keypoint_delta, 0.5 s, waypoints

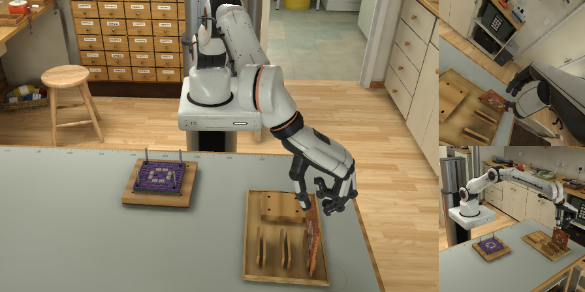R 211 607 682, -1 99 -12, 100 0 -7, 23, tips 21 44 176, 33 89 178, 9 89 178, -14 57 94, -30 55 85. Base. Camera 772, 0 56 83, 100 -1 0

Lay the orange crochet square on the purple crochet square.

R496541498500501500499501500t500501500i500500500m500500500r500500500l500500500 B500500500
